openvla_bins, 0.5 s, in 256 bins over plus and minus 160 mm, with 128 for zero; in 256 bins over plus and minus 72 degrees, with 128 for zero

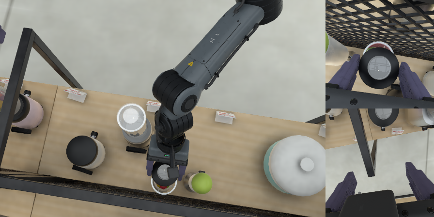R -414 -170 699, -1 22 98, -99 -15 3, 94. L 6 170 846, -9 70 71, -99 -15 3, 72. Base. Camera 1069, 1 -22 -98

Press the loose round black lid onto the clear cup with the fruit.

128 128 128 128 128 128 255 128 129 128 128 128 128 169 128 128 128
